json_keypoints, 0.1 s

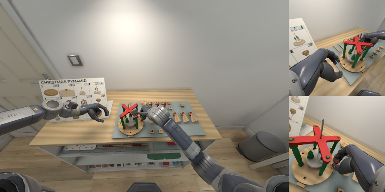R 488 19 92, 5 29 -96, 100 6 8, 4, tips 14 37 124, 23 55 124, 5 58 125, -10 43 56, -22 41 51. L 452 241 141, -15 -55 -82, -96 27 0, 31, tips 15 -24 124, 24 -70 125, 6 -70 125, -10 -40 66, -21 -39 60. Base. Camera 117 2 614, 74 0 -67, 1 -100 0
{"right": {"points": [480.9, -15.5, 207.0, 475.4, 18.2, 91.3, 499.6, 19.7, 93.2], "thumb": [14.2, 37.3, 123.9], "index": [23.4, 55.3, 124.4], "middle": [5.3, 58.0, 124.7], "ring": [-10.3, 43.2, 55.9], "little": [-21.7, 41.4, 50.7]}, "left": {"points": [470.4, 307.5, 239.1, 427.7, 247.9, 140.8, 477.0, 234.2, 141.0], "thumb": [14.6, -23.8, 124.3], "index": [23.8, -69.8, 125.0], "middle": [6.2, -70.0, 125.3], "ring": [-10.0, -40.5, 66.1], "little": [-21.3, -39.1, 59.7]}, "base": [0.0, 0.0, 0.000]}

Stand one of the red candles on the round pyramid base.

{"right": {"points": [481.0, -15.5, 204.9, 477.6, 18.3, 89.4, 497.5, 19.6, 90.9], "thumb": [15.7, 50.4, 119.0], "index": [22.1, 48.6, 122.5], "middle": [5.2, 48.3, 119.9], "ring": [-10.4, 43.5, 55.8], "little": [-21.3, 41.4, 50.6]}, "left": {"points": [470.4, 307.3, 239.2, 427.8, 247.6, 140.8, 477.0, 234.0, 141.0], "thumb": [14.7, -23.7, 124.4], "index": [23.8, -69.9, 125.0], "middle": [6.1, -70.1, 125.3], "ring": [-10.1, -40.6, 65.9], "little": [-21.1, -39.1, 59.9]}}
